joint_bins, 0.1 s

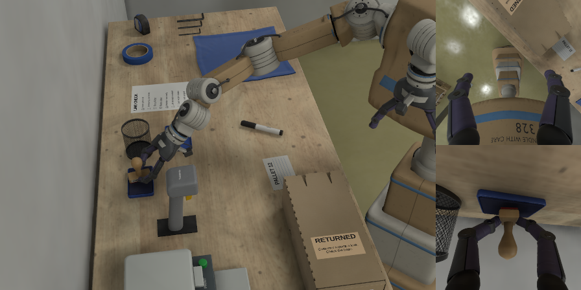R joints 56 49 -47 50 -35 -37 -2, 593 -623 38, 58 -41 -71, 57 82 0, 23, tips 0 -20 145, 0 20 146. L joints 155 -18 -132 76 -26 72 -65, 347 -15 319, 0 0 -100, 0 -100 0, 126, tips 0 75 146, 0 -74 147. Torso joints 555. Camera 1243 212 1098, -56 -47 -68, -62 79 -4

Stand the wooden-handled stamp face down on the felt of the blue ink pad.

127 127 127 127 130 129 127 17 128 128 128 128 128 128 128 128 128 128 128 128 128 255 128 128 128 128 128 128 128
